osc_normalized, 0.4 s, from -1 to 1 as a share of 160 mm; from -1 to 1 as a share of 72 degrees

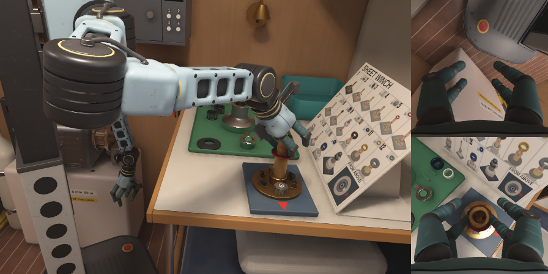R 415 -431 1020, 64 9 -76, 14 -99 1, 60, tips 19 -38 131, 19 38 131, -19 23 133, -19 -24 133. L 159 201 464, -20 2 -98, -90 -40 17, 46, tips 19 31 131, 19 -31 131, -19 -31 131, -19 31 131. Base. Camera -74 -879 1358, 45 76 -47, 87 -48 5

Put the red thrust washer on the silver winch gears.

[0.000, -0.001, -0.279, 0.000, 0.000, 0.000, -0.07, 0.000, 0.000, 0.000, 0.000, 0.000, 0.000, 0.000, 0.000, 0.000, 0.000, 0.000, 0.000, 0.000, 0.000, 0.000, 0.000, 0.000, 0.000, 0.17, 0.000, 0.000, 0.000, 0.000, 0.000, 0.000, 0.000, 0.000, 0.000, 0.000, 0.000, 0.000, 0.000, 0.000, 0.000]
